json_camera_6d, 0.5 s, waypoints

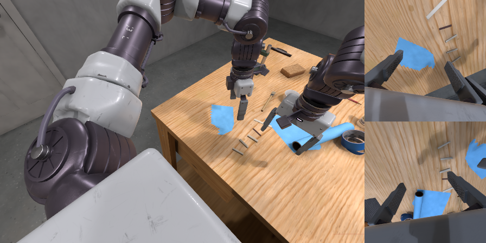R 305 51 502, 0 61 79, -67 -58 46, 104. L 206 -59 620, 13 66 74, 2 75 -66, 104. Camera 556, 0 -61 -79
{"right": {"position": [0.305, 0.051, 0.502], "rotation": [-0.740, 0.532, -0.411, -0.672, -0.583, 0.456], "gripper": 0.104}, "left": {"position": [0.206, -0.059, 0.620], "rotation": [0.991, -0.100, -0.084, 0.019, 0.748, -0.664], "gripper": 0.104}}

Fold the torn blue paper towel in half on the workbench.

{"right": {"position": [0.305, 0.051, 0.502], "rotation": [-0.740, 0.533, -0.410, -0.672, -0.584, 0.455], "gripper": 0.104}, "left": {"position": [0.171, -0.080, 0.628], "rotation": [0.999, 0.035, -0.033, -0.048, 0.787, -0.615], "gripper": 0.104}}
